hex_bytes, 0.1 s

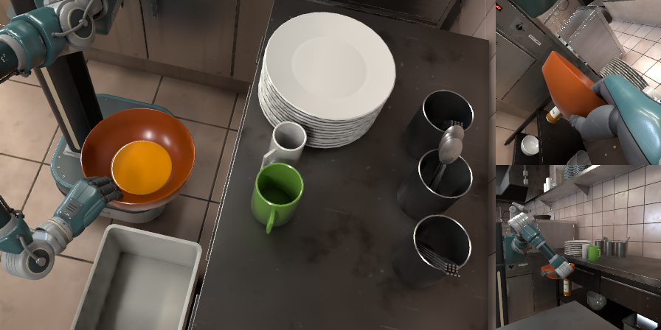R -218 1072 457, 38 80 47, 37 -60 71, 0, tips 16 45 123, 20 58 124, 4 58 124, -12 57 121, -27 64 109. Camera 1485, 7 89 45, 100 -8 0

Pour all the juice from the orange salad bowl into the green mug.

77485270B8047D6834FFF7EE7FE80280080080080780E80B8008008007F27FD800
